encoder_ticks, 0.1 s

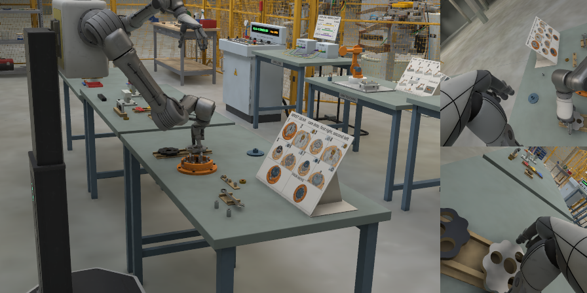R joints 32 11 -53 82 49 -57 -28, 549 79 28, 0 0 -100, 16 99 0, 74, tips 9 -10 133, 16 112 134, 7 47 80, -11 44 71. L joints 49 64 -26 128 82 -79 17, 568 212 467, 0 0 -100, -64 77 0, 104, tips 9 10 133, 25 -112 135, 6 -113 135, -11 -113 131. Torso joints 937. Base. Camera -314 -2210 743, 38 88 -28, 92 -39 2
2417,2179,1441,2979,2604,1400,1731,74,9,-10,133,16,112,134,7,47,80,-11,44,71,2605,2779,1754,3509,2984,1146,2241,104,9,10,133,25,-112,135,6,-113,135,-11,-113,131,937,0,0,2048

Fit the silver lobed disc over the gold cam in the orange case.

2416,2178,1441,2978,2603,1401,1731,71,10,-6,134,16,110,135,7,47,80,-11,44,71,2605,2779,1754,3509,2984,1146,2241,104,9,10,133,25,-112,135,6,-113,135,-11,-113,131,937,0,0,2048
